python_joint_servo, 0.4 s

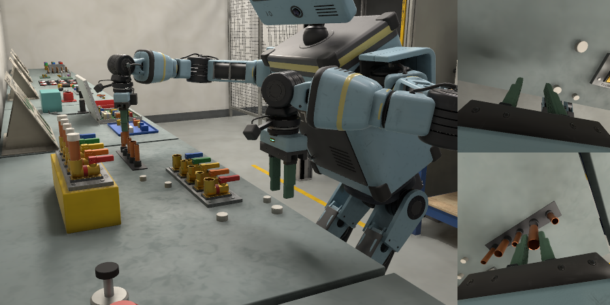R joints 118 56 -84 75 -92 96 -142, 576 -443 102, 0 0 -100, -33 -94 0, 21. L joints 110 69 -76 126 -88 97 57, 406 315 90, 0 0 -100, 2 -100 0, 44. Torso joints 391. Base. Camera 877 1118 408, -39 -89 -25, -91 40 -1
right.servo_j([2.065, 0.981, -1.459, 1.308, -1.600, 1.680, -2.482])
right.gripper.move(0.021)
left.servo_j([1.923, 1.211, -1.324, 2.197, -1.541, 1.690, 0.998])
left.gripper.move(0.044)
torso.move(0.391)
base.move(0.000, 0.000, 0.000)

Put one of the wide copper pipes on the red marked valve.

right.servo_j([2.125, 0.944, -1.447, 1.419, -1.558, 1.754, -2.328])
right.gripper.move(0.015)
left.servo_j([1.913, 1.210, -1.330, 2.195, -1.549, 1.682, 0.996])
torso.move(0.395)
